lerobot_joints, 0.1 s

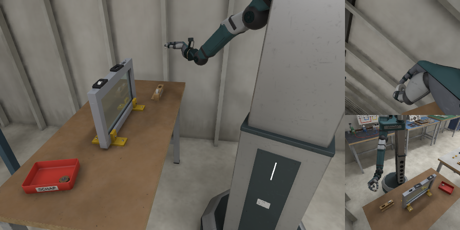R joints -70 134 2 -48 92, 281 695 1018, -29 95 7, 96 29 0, 13, tips 15 28 124, 15 67 125, 6 44 67. Torso joints 994. Base. Camera -792 8 1343, 72 45 -53, 52 -86 -2
{"j1.pos": -69.8, "j2.pos": 133.7, "j3.pos": 1.5, "j4.pos": -48.3, "j5.pos": 92.4, "grip.pos": 13, "thumb_x.pos": 15.5, "thumb_y.pos": 27.5, "thumb_z.pos": 124.2, "index_x.pos": 15.1, "index_y.pos": 66.5, "index_z.pos": 124.9, "middle_x.pos": 6.4, "middle_y.pos": 43.9, "middle_z.pos": 66.9, "t1.pos": 994.0, "forward.pos": 0.0, "left.pos": 0.0, "turn_left.pos": 0.0}

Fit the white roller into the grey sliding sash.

{"j1.pos": -69.8, "j2.pos": 133.6, "j3.pos": 1.7, "j4.pos": -48.4, "j5.pos": 92.4, "grip.pos": 0, "thumb_x.pos": 15.7, "thumb_y.pos": 32.7, "thumb_z.pos": 123.3, "index_x.pos": 15.5, "index_y.pos": 62.4, "index_z.pos": 124.0, "middle_x.pos": 6.3, "middle_y.pos": 43.9, "middle_z.pos": 66.8, "t1.pos": 994.0, "forward.pos": -57.8, "left.pos": 1.4, "turn_left.pos": -3.1}
